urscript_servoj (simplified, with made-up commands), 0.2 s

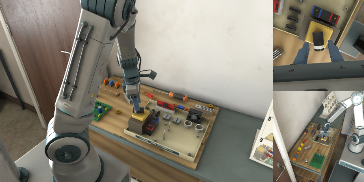R joints 42 21 55 134 -41 39 -75, 421 10 136, 7 -13 -99, -87 -49 0, 43. Torso joints 556. Base. Camera -158 -390 702, 67 47 -57, 56 -83 -2
servoj([0.7346, 0.3582, 0.9562, 2.3310, -0.7241, 0.6818, -1.3090])
rq_move(156)
set_torso([0.556])
set_base([0.000, 0.000, 0.0000])

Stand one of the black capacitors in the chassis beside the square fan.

servoj([0.5404, 0.3124, 0.8505, 2.3809, -0.9181, 0.6973, -1.0411])
set_base([0.000, 0.000, 0.0002])
